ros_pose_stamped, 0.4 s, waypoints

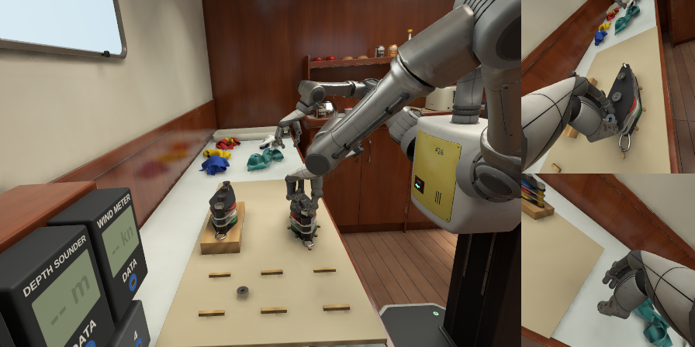R 501 -424 975, 0 0 -100, 100 0 0, 35, tips 14 25 134, 26 76 135, 7 76 135, -11 44 71. L 500 97 922, 0 0 -100, -59 81 0, 18, tips 15 -32 134, 25 -65 135, 7 -66 135, -11 -44 70. Base. Camera 593 818 1269, 3 -95 -32, -100 -1 -6
right_pose: {position: {x: 0.5008, y: -0.4239, z: 0.9750}, orientation: {x: 0.706, y: 0.708, z: -0.001, w: 0.000}}
right_gripper: {position: 0.0349}
right_thumb: {thumb_x: 0.0143, thumb_y: 0.0249, thumb_z: 0.1345}
right_index: {index_x: 0.0257, index_y: 0.0762, index_z: 0.1352}
right_middle: {middle_x: 0.0067, middle_y: 0.0759, middle_z: 0.1354}
right_ring: {ring_x: -0.0109, ring_y: 0.0437, ring_z: 0.0713}
left_pose: {position: {x: 0.4999, y: 0.0968, z: 0.9220}, orientation: {x: 0.310, y: -0.951, z: 0.000, w: 0.001}}
left_gripper: {position: 0.0176}
left_thumb: {thumb_x: 0.0155, thumb_y: -0.0320, thumb_z: 0.1344}
left_index: {index_x: 0.0253, index_y: -0.0654, index_z: 0.1351}
left_middle: {middle_x: 0.0066, middle_y: -0.0660, middle_z: 0.1352}
left_ring: {ring_x: -0.0107, ring_y: -0.0436, ring_z: 0.0695}
base: {forward: 0.0000, left: 0.0000, turn_left: 0.000}

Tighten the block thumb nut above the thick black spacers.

right_pose: {position: {x: 0.5009, y: -0.4242, z: 0.9751}, orientation: {x: 0.706, y: 0.708, z: 0.000, w: 0.000}}
right_gripper: {position: 0.0354}
right_thumb: {thumb_x: 0.0143, thumb_y: 0.0247, thumb_z: 0.1344}
right_index: {index_x: 0.0257, index_y: 0.0767, index_z: 0.1354}
right_middle: {middle_x: 0.0068, middle_y: 0.0758, middle_z: 0.1358}
right_ring: {ring_x: -0.0109, ring_y: 0.0437, ring_z: 0.0710}
left_pose: {position: {x: 0.5004, y: 0.0961, z: 0.9219}, orientation: {x: 0.061, y: -0.998, z: -0.001, w: 0.002}}
left_gripper: {position: 0.0026}
left_thumb: {thumb_x: 0.0172, thumb_y: -0.0499, thumb_z: 0.1293}
left_index: {index_x: 0.0243, index_y: -0.0585, index_z: 0.1330}
left_middle: {middle_x: 0.0065, middle_y: -0.0600, middle_z: 0.1324}
left_ring: {ring_x: -0.0106, ring_y: -0.0436, ring_z: 0.0654}
base: {forward: -0.0001, left: -0.0001, turn_left: 0.000}
